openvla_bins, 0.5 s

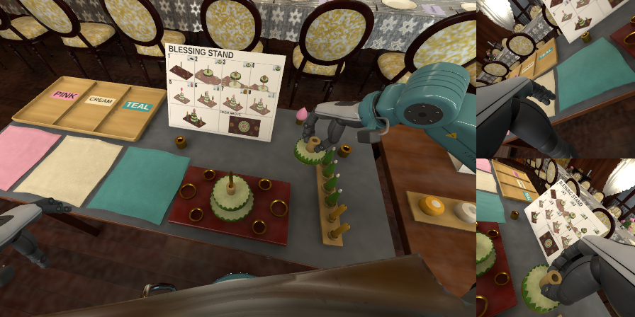R 181 -38 479, -14 62 77, -44 -74 51, 17, tips 15 31 124, 21 63 125, 3 62 125. L -409 169 448, 0 57 82, 14 81 -57, 96, tips 15 12 123, 21 -106 124, 4 -106 125. Base. Head -8 55. Camera 608, 0 -57 -82

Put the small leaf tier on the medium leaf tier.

95 132 120 128 122 119 5 128 128 128 128 128 128 128 128 128 128 128 128 128 128 128 255 128 128 128 128 128 128 128 128 128 128 128 128 128 128
